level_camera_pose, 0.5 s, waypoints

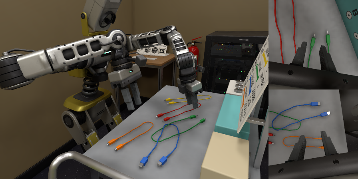R -7 264 547, 25 96 -15, -51 0 -86, 36. L 250 368 744, 26 96 10, 34 0 -94, 31. Base. Camera 1292, -1 37 93, 100 3 0
R498566387525596485449500414036 L562592436526596510534500406031 B500500500

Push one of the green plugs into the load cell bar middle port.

L564604437526596509534500406034
